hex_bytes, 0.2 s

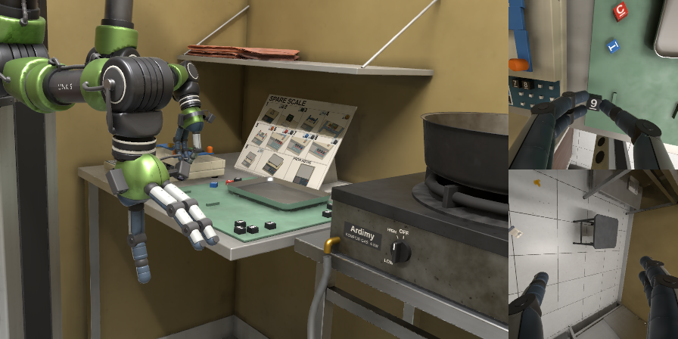R -99 275 690, 45 81 -38, 62 -58 -53, 126, tips 0 -75 146, 12 74 147, -12 74 147. L -183 317 1569, -11 98 14, 63 18 -75, 15, tips 0 17 145, 12 -14 147, -12 -15 146. Base. Camera 423, 1 21 98, 100 -5 0

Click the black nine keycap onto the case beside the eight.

8008008008008008000008008008008008008008008008007D65758AB8227FB7F3FE4800800800800800800800800800800800800
